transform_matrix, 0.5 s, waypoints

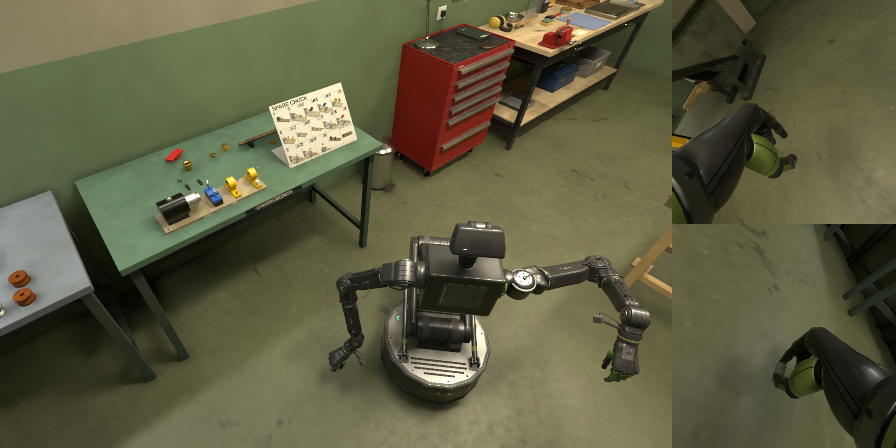R 159 -473 105, 0 0 -100, 50 -87 1, 7, tips 15 32 124, 15 62 125, 7 45 63, -10 42 56, -22 42 51. L 326 471 691, 1 0 -100, -99 17 -1, 17, tips 15 -24 124, 15 -69 126, 7 -44 74, -10 -41 66, -21 -39 59. Base. Camera 996 -384 1980, -70 -8 -71, -12 99 0
right matrix: 0.865 0.502 0.003 0.159 0.502 -0.865 -0.005 -0.473 0.000 0.006 -1.000 0.105; gripper: 0.007; thumb: 0.015 0.032 0.124; index: 0.015 0.062 0.125; middle: 0.007 0.045 0.063; ring: -0.010 0.042 0.056; little: -0.022 0.042 0.051
left matrix: -0.171 -0.985 0.008 0.326 -0.985 0.171 -0.002 0.471 0.000 -0.009 -1.000 0.691; gripper: 0.017; thumb: 0.015 -0.024 0.124; index: 0.015 -0.069 0.126; middle: 0.007 -0.044 0.074; ring: -0.010 -0.041 0.066; little: -0.021 -0.039 0.059
base: 0.000 0.000 0.000

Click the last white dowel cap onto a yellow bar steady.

right matrix: 0.832 0.555 0.002 0.327 0.555 -0.832 -0.005 -0.431 -0.001 0.006 -1.000 0.183; gripper: 0.000; thumb: 0.016 0.045 0.120; index: 0.017 0.048 0.121; ring: -0.011 0.042 0.057
left matrix: -0.171 -0.985 0.007 0.326 -0.985 0.171 -0.001 0.471 0.000 -0.007 -1.000 0.690; index: 0.016 -0.069 0.126
